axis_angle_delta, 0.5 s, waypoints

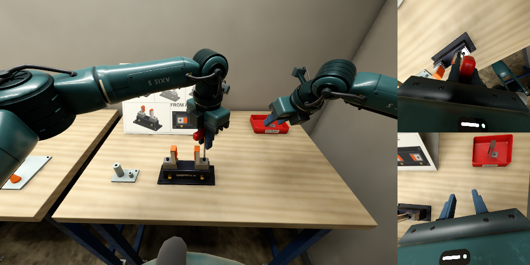R 504 -306 170, 53 6 -85, 9 -100 -1, 38. L 452 -76 155, -1 1 -100, -83 -55 0, 17. Base. Head -8 39. Camera 114 -11 469, 77 -10 -63, -13 -99 0

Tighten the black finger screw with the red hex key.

right position: 0.0 0.0 0.0
left position: -0.2 0.0 -0.1; rotation: 0.00 0.01 -1.00 68.2; gripper: 0.0
head: -0.2 -0.1
